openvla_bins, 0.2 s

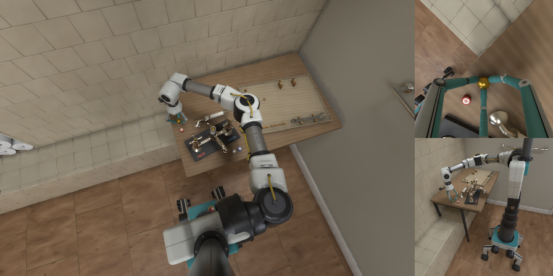R -172 -105 1154, 1 36 93, 84 -50 19, 24, tips 0 -19 199, 16 9 198, -16 9 199. Base. Camera 1815, 0 -36 -93

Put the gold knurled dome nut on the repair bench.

128 128 128 128 128 128 14 128 128 128 129 127 127 128 128 128 128 128 128
